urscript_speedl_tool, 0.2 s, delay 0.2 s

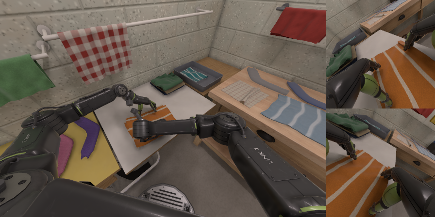R -20 542 321, -9 98 17, 81 -3 59, 96, tips 15 -10 124, 21 104 125, 4 104 125, -13 105 122, -28 101 104. L -100 541 445, 11 98 -16, -88 2 -47, 96, tips 15 10 123, 21 -102 125, 4 -104 126, -13 -104 122, -28 -103 103. Base. Head 12 48. Camera 574, 0 74 67, 100 0 0

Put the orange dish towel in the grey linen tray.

speedl(in_tool([-0.010, 0.001, 0.014, 0.02, 0.00, -0.02]), a=5) # right
rq_move(1) # right
set_thumb([0.000, 0.000, 0.000]) # right
set_index([0.000, 0.000, 0.000]) # right
set_middle([0.000, 0.000, 0.000]) # right
set_ring([0.000, 0.000, 0.000]) # right
set_little([0.000, 0.000, 0.000]) # right
speedl(in_tool([0.003, 0.000, 0.018, 0.00, 0.00, 0.00]), a=5) # left
rq_move(0) # left
set_thumb([0.000, 0.000, 0.000]) # left
set_index([0.000, 0.000, 0.000]) # left
set_middle([0.000, 0.000, 0.000]) # left
set_ring([0.000, 0.000, 0.000]) # left
set_little([0.000, 0.000, 0.000]) # left
set_base([0.000, 0.000, 0.00])
set_head([0.00, 0.00])
